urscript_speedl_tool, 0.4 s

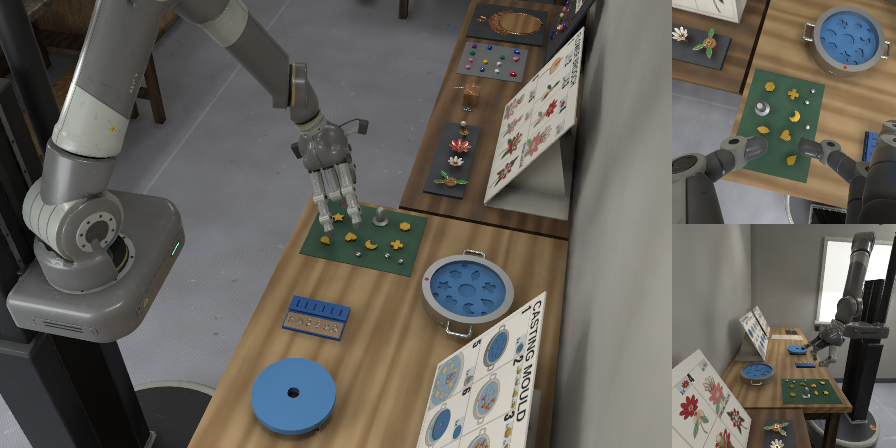R 22 988 1139, 43 90 -6, -11 -2 -99, 36, tips 0 -32 157, 30 123 158, 0 27 160, -30 125 157. Camera 1122, -1 69 72, 100 1 0

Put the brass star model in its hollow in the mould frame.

speedl(in_tool([-0.065, -0.062, 0.040, -0.48, -0.55, 1.22]), a=5)
rq_move(211)
set_thumb([0.000, 0.015, -0.002])
set_index([0.000, -0.002, 0.001])
set_middle([0.000, -0.003, 0.001])
set_ring([0.000, -0.004, 0.002])
